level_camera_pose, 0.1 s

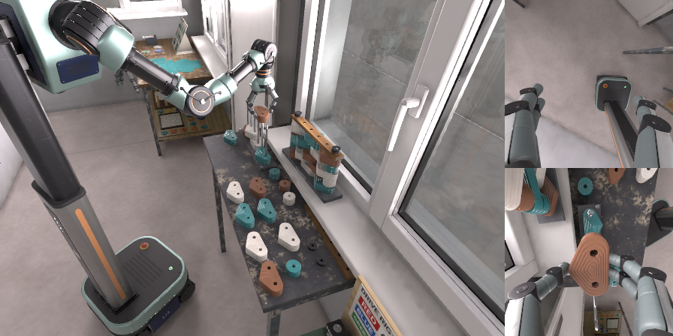R 39 564 1072, 0 100 0, -95 0 -30, 52, tips 0 -36 145, 12 33 146, -12 33 146. L -621 605 1413, 0 100 0, 78 0 -62, 126, tips 0 75 145, 12 -74 147, -12 -74 147. Base. Camera 782, 0 62 78, 100 0 0
R510641518500600500405500470052t500500500i500500500m500500500 L345651603500600500578500438126t500500500i500500500m500500500 B500500500

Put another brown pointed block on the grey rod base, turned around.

R510642518500600500405500470037t500523494i500483496m500483496
